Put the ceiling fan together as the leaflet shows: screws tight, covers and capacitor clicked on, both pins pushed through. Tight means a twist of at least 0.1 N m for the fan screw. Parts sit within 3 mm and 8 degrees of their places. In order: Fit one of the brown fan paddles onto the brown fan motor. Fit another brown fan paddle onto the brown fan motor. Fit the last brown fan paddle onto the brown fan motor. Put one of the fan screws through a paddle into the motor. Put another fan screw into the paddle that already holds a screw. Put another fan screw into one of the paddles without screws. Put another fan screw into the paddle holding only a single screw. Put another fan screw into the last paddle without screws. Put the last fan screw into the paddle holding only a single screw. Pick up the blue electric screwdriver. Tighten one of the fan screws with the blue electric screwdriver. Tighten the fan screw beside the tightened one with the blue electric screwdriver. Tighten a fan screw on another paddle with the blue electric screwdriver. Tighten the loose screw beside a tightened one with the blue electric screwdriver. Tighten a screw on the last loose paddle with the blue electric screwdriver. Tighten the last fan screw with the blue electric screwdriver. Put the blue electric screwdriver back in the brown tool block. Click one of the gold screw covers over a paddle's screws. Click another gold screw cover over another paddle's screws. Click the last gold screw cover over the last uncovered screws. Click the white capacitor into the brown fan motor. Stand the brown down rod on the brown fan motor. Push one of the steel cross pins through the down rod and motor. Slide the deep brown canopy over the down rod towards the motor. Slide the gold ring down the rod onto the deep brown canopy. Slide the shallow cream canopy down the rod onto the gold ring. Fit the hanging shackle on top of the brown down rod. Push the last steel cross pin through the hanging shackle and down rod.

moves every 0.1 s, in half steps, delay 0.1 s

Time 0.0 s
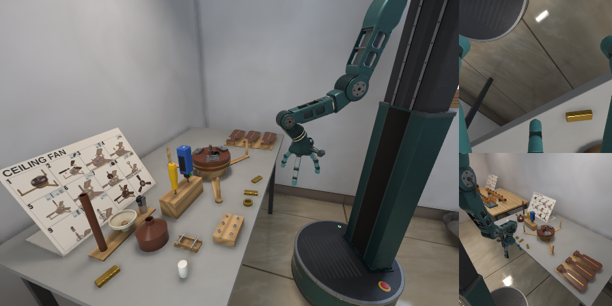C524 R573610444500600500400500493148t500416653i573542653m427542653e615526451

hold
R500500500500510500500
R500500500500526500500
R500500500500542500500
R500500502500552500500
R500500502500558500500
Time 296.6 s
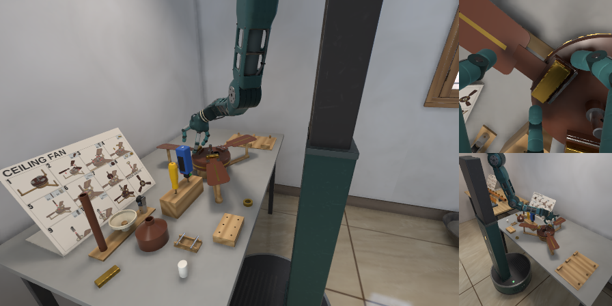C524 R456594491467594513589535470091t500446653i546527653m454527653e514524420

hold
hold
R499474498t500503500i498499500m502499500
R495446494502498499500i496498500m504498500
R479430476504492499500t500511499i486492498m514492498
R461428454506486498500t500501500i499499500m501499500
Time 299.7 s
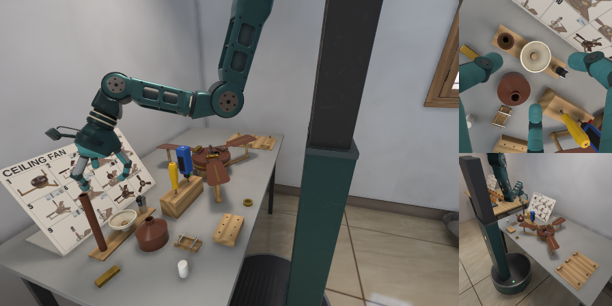C524 R413569367470594517524490597081t500451652i543525652m458524652e498523393

R514528398508470494500
R516540404506474495500
R515548416505478496500
R509548446503486498500
R504540475
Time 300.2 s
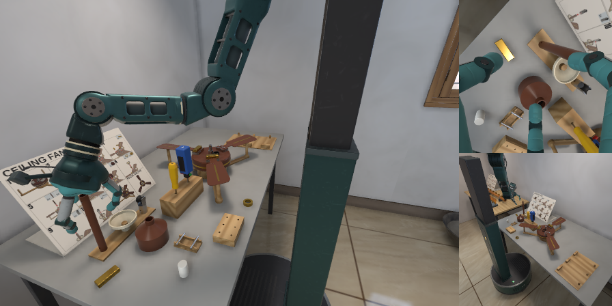C524 R417579345470594517502483598081t500451652i543525652m458524652e492519384

R500522493
hold
hold
R501500502
hold
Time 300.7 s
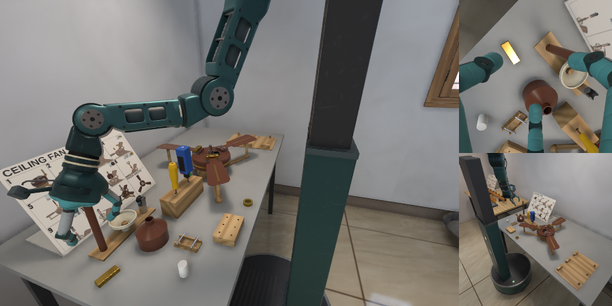C524 R417582344470594517502483599081t500451652i543525652m458524652e492519384

R500508500e500508500
R500520500e500520500
R500536500e500534500
R500548500e499542498
R500554500e497544500
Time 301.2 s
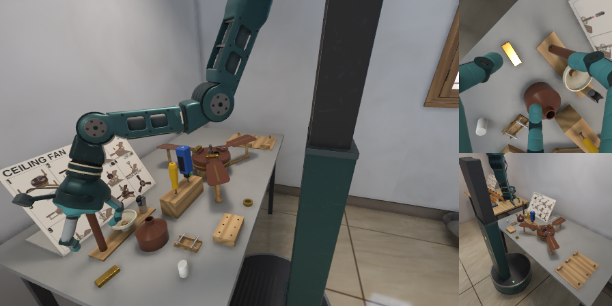C524 R417589344470594517502483599081t500451652i543525652m458524652e492525384

R500550500e499542498
R500542500e500542500
R500538500e500542500
R500540500e500542500
R500542500e500542500
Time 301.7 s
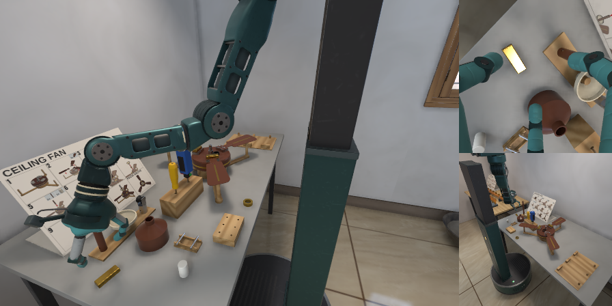C524 R417601344470594517502483599081t500451652i543525652m458524652e492536383

R500542500e500542500
R500542500e500542500
R500540500e500542500
R500534500e500542500
R500520500e501536502
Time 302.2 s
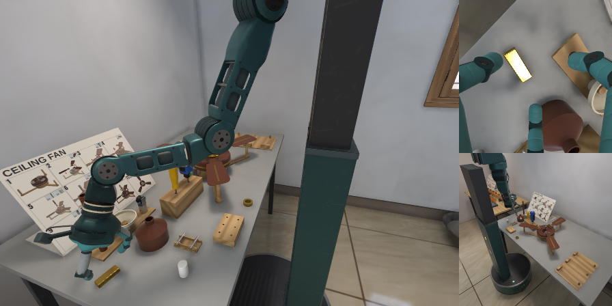C524 R417612344470594517502483599081t500451652i543525652m458524652e492547383

hold
hold
hold
hold
hold
R496520498500506500500
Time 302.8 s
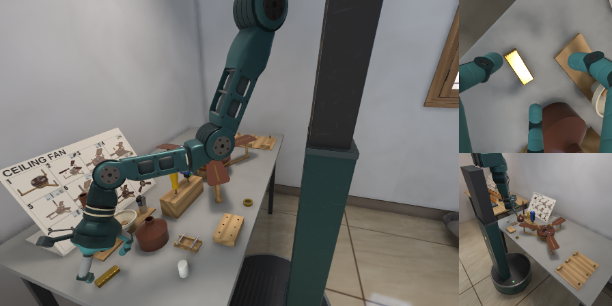C524 R417613344470594517502483599081t500451652i543525652m458524652e492549384

R492536499500510500500
R490542503502510499500
R488538507
R490534507
R494526505
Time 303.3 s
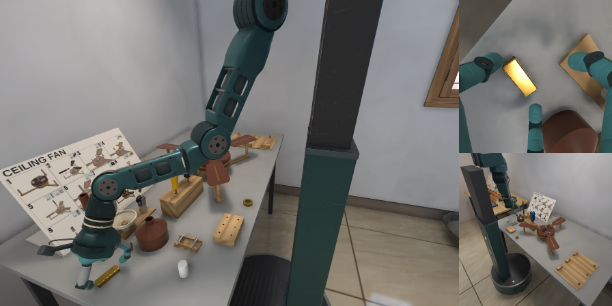C524 R414621345472594519508482598081t500451652i543525652m458524652e488547382

R498514504
hold
hold
hold
Rt500503500m509495500
Rt500515500
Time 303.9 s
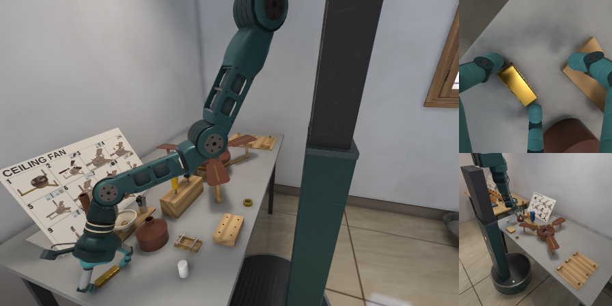C524 R414624345472594519508483598081t500451652i543525652m458524652e487547381

Rm509495500
Rm508495500
Rm509495500
hold
hold
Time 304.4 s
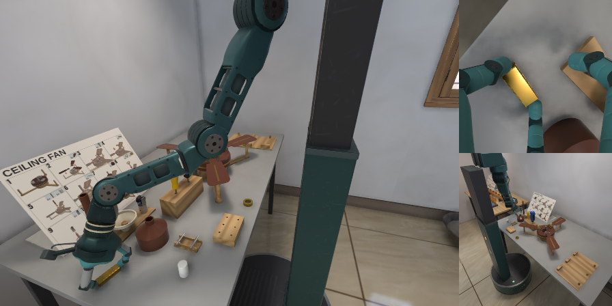C524 R414624345472594519508482598070t500461653i543525652m464521654e487547381

Rt500506499
hold
hold
R498490501
R498478501
R500476500
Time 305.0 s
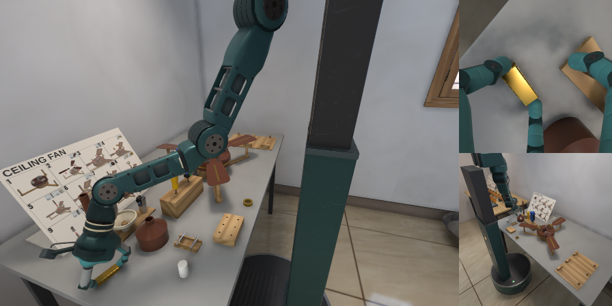C524 R413622345472594519508483598070t500460653i543525652m464521654e487547382

R501480502
R501488502
hold
hold
R499500498
R499498498
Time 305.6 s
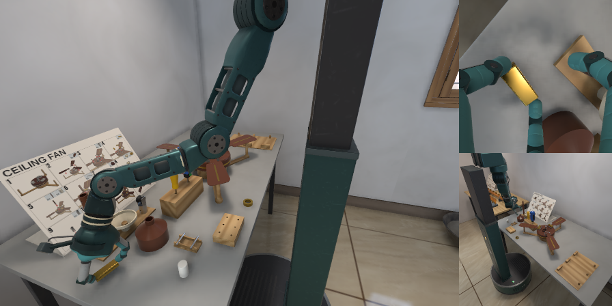C524 R414619345472594519508483598070t500460653i543525652m464521654e488548382

R500490500e503490500
R500474500e503474500
R500458500e503462500
R500448500e503460500
R501452502e504460502
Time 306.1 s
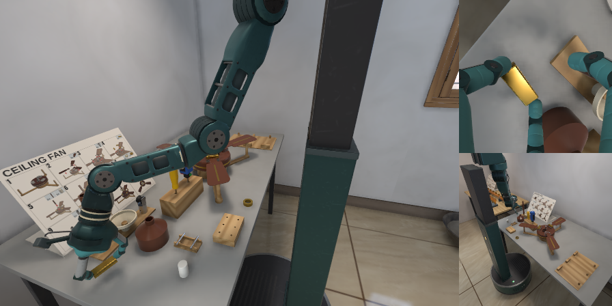C524 R413612345472594519508483598070t500460653i543525652m464521654e489541382

R500460500e501458502
R500472500e499456498
hold
hold
hold
